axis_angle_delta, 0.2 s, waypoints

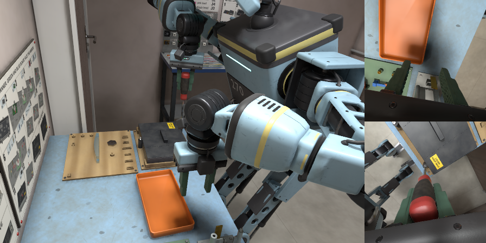R 301 -85 1050, -1 0 -100, 92 -39 -1, 29. L 392 321 960, 0 0 -100, -100 1 0, 50. Base. Camera 599 758 1399, -30 -82 -48, -95 29 9

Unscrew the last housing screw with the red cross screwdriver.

right position: -0.2 0.1 0.1; rotation: 0.00 0.01 -1.00 30.1; gripper: 0.0
left position: 0.0 0.0 0.0
